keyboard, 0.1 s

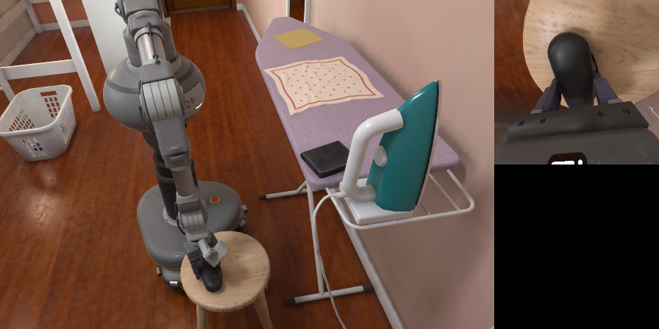R -178 979 638, 7 99 -14, 90 0 43, 59. Camera 1449, -3 65 76, 100 5 0

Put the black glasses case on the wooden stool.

> z35
